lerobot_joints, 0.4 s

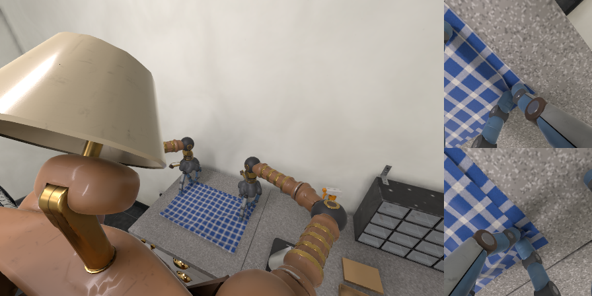R joints 23 83 -98 83 -96 82 -29, 746 -38 934, 0 0 -100, 0 -100 0, 0, tips 0 -9 181, 116 0 177, -1 10 180, -115 0 177. L joints 50 83 -97 83 84 -82 -56, 764 363 935, 0 0 -100, 0 100 0, 0, tips 0 1 180, 116 0 177, 2 -16 180, -116 0 177. Torso joints 365. Camera -27 -231 1837, 75 35 -55, 43 -90 1
{"right_j1.pos": 22.7, "right_j2.pos": 83.3, "right_j3.pos": -97.6, "right_j4.pos": 82.6, "right_j5.pos": -95.9, "right_j6.pos": 81.6, "right_j7.pos": -29.2, "right_grip.pos": 0, "right_thumb_x.pos": 0.0, "right_thumb_y.pos": -9.4, "right_thumb_z.pos": 180.6, "right_index_x.pos": 115.6, "right_index_y.pos": 0.0, "right_index_z.pos": 176.9, "right_middle_x.pos": -1.4, "right_middle_y.pos": 9.5, "right_middle_z.pos": 180.2, "right_ring_x.pos": -115.4, "right_ring_y.pos": 0.0, "right_ring_z.pos": 176.7, "left_j1.pos": 50.3, "left_j2.pos": 83.0, "left_j3.pos": -97.1, "left_j4.pos": 83.3, "left_j5.pos": 83.6, "left_j6.pos": -82.0, "left_j7.pos": -55.9, "left_grip.pos": 0, "left_thumb_x.pos": 0.0, "left_thumb_y.pos": 1.2, "left_thumb_z.pos": 179.7, "left_index_x.pos": 115.7, "left_index_y.pos": 0.0, "left_index_z.pos": 177.3, "left_middle_x.pos": 1.8, "left_middle_y.pos": -15.9, "left_middle_z.pos": 180.2, "left_ring_x.pos": -115.8, "left_ring_y.pos": 0.1, "left_ring_z.pos": 177.1, "t1.pos": 364.5}

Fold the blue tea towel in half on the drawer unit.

{"right_j1.pos": 22.6, "right_j2.pos": 83.2, "right_j3.pos": -97.7, "right_j4.pos": 82.5, "right_j5.pos": -96.1, "right_j6.pos": 81.4, "right_j7.pos": -29.1, "right_grip.pos": 0, "right_thumb_x.pos": 0.0, "right_thumb_y.pos": 21.2, "right_thumb_z.pos": 159.6, "right_index_x.pos": 115.6, "right_index_y.pos": 0.0, "right_index_z.pos": 176.9, "right_middle_x.pos": 0.3, "right_middle_y.pos": -31.4, "right_middle_z.pos": 148.2, "right_ring_x.pos": -115.5, "right_ring_y.pos": 0.0, "right_ring_z.pos": 176.6, "left_j1.pos": 50.3, "left_j2.pos": 82.9, "left_j3.pos": -97.2, "left_j4.pos": 83.2, "left_j5.pos": 83.5, "left_j6.pos": -81.8, "left_j7.pos": -56.0, "left_grip.pos": 0, "left_thumb_x.pos": 0.0, "left_thumb_y.pos": -27.7, "left_thumb_z.pos": 160.3, "left_index_x.pos": 115.4, "left_index_y.pos": 0.0, "left_index_z.pos": 177.4, "left_middle_x.pos": 0.1, "left_middle_y.pos": 24.1, "left_middle_z.pos": 150.2, "left_ring_x.pos": -116.2, "left_ring_y.pos": 0.0, "left_ring_z.pos": 176.9, "t1.pos": 364.5}
